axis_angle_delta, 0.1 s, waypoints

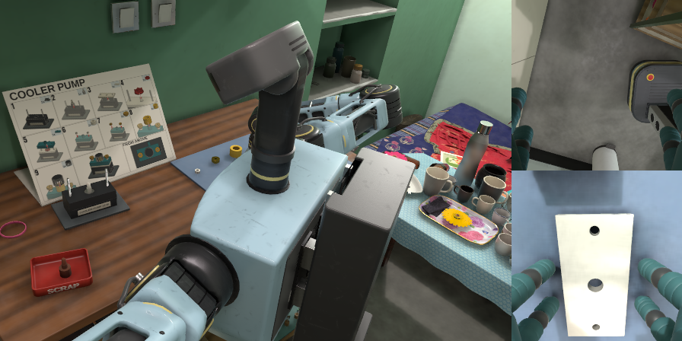R 259 -457 25, 0 -1 -100, -89 46 0, 68, tips 18 -42 131, 19 42 131, -19 42 131, -19 -42 131. L 337 471 221, 0 0 -100, 0 -100 0, 112, tips 19 66 131, 19 -66 131, -19 -66 131, -19 66 131. Base. Camera -160 576 811, 32 -78 -55, -89 -44 11

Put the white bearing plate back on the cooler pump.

right position: 0.0 -0.1 -0.2; gripper: 6.8; thumb: 0.0 0.0 0.0; index: 0.0 0.0 0.0; middle: 0.0 0.0 0.0; ring: 0.0 0.0 0.0
left position: 0.0 0.0 0.0
base: 0.0 0.0 0.0
